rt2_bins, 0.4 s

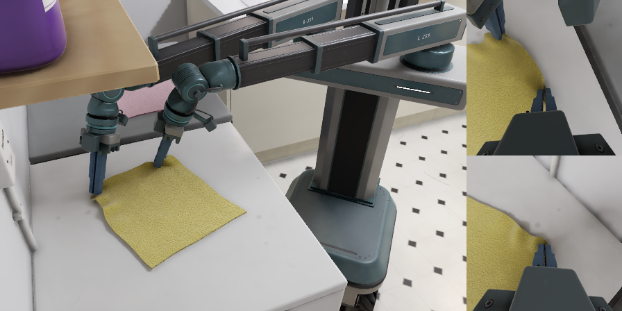R 799 -475 20, 39 -2 -92, -5 -100 0, 3. L 654 -395 20, 12 -37 -92, -87 -49 8, 4. Camera 1352 100 675, -73 -31 -61, -39 92 0

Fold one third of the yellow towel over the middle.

0 129 132 137 130 108 125 245 129 133 137 103 152 128 247
